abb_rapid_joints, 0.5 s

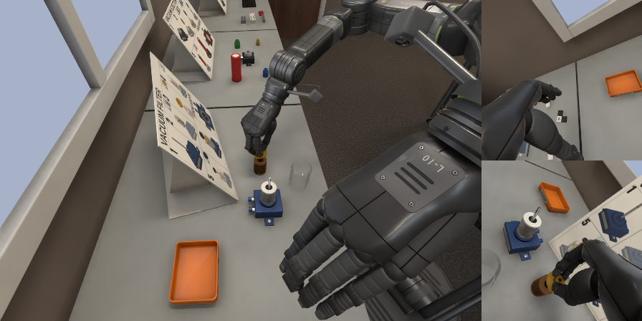R joints 65 79 -76 102 80 -44 5, 468 -394 944, 0 0 -100, 94 34 0, 7, tips 15 36 124, 24 56 125, 6 59 125, -10 42 56, -22 42 51. L joints 82 -7 -35 69 20 -109 37, 583 -15 1200, 0 0 -100, -100 0 0, 96, tips 15 12 123, 21 -106 124, 4 -106 125, -13 -107 122, -28 -104 102. Torso joints 343. Camera 716 47 1457, -26 -62 -74, -91 42 -3
T_ROB_R: MoveAbsJ [65.2,78.6,-75.6,101.8,80.2,-43.5,4.6], vmax, fine, tool0;
T_ROB_R: g_MoveTo 6.9;
T_ROB_R: Set_thumb [15.0,35.8,124.2];
T_ROB_R: Set_index [23.9,56.4,125.4];
T_ROB_R: Set_middle [6.1,59.1,125.2];
T_ROB_R: Set_ring [-10.5,42.1,56.2];
T_ROB_R: Set_little [-22.1,42.4,50.9];
T_ROB_L: MoveAbsJ [81.7,-6.7,-34.8,69.3,20.3,-108.9,37.2], vmax, fine, tool0;
T_ROB_L: g_MoveTo 96.0;
T_ROB_L: Set_thumb [15.0,12.0,123.1];
T_ROB_L: Set_index [21.1,-105.6,124.2];
T_ROB_L: Set_middle [4.0,-106.2,125.3];
T_ROB_L: Set_ring [-12.6,-106.9,121.5];
T_ROB_L: Set_little [-28.1,-104.4,102.2];
Set_torso [342.6];

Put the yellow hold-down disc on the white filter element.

T_ROB_R: MoveAbsJ [71.5,73.2,-71.3,105.4,76.5,-55.3,13.8], vmax, fine, tool0;
T_ROB_R: g_MoveTo 0.0;
T_ROB_R: Set_thumb [16.4,49.5,119.8];
T_ROB_R: Set_index [21.9,49.7,122.5];
T_ROB_R: Set_middle [5.7,51.4,122.1];
T_ROB_R: Set_ring [-10.7,42.3,56.1];
T_ROB_R: Set_little [-21.8,42.4,50.7];
